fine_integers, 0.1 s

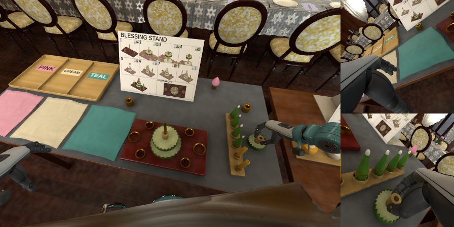R 329 -428 43, -3 17 -98, 99 17 0, 17, tips 15 30 125, 21 64 125, 4 62 125. L 295 379 144, 0 0 -100, -100 0 0, 96, tips 15 12 123, 21 -106 124, 4 -106 125. Base. Head -8 55. Camera 121 -10 609, 57 -8 -82, -14 -99 0
32860,-42810,4318,-19304,-22978,-1738,1750,1512,3032,12451,2102,6393,12538,387,6170,12524,29487,37884,14429,22214,-22213,2,9600,1512,1194,12311,2122,-10562,12425,407,-10616,12531,0,0,0,-1390,9606

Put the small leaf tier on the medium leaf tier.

32863,-42811,4558,-19327,-22975,-1732,253,1620,4761,11944,2031,5298,12206,476,5658,12321,29492,37879,14429,22214,-22214,1,9600,1512,1194,12311,2122,-10562,12425,407,-10616,12531,6,1,4,-1384,9606
